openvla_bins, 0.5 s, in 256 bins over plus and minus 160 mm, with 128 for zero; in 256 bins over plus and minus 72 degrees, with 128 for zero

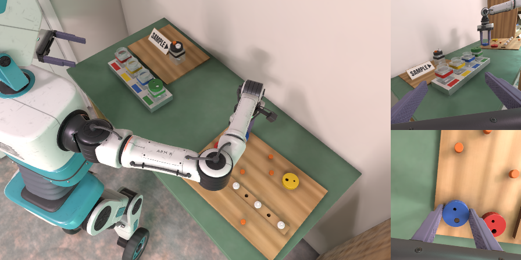R 174 21 1130, 0 54 84, -72 59 -37, 56. L -487 -323 1246, 97 19 12, -10 84 -53, 128. Base. Camera 996, 0 -54 -84

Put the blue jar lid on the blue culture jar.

115 108 111 128 121 116 107 128 128 128 128 128 128 255 128 128 128
